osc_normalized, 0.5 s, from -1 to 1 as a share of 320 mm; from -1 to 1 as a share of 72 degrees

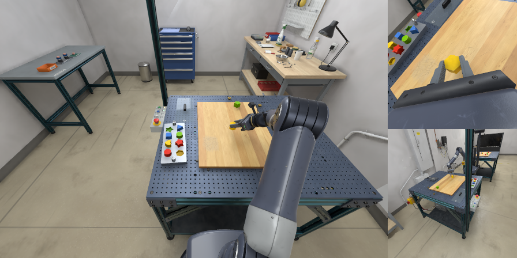R 682 -81 118, 53 57 -63, 73 -68 0, 36. Base. Head 0 43. Camera 24 153 691, 73 0 -68, 0 -100 0

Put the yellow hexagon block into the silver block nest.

[-0.155, 0.342, -0.001, -0.002, -0.002, 0.176, 1.00, 0.000, 0.000, 0.000, 0.000, 0.000]
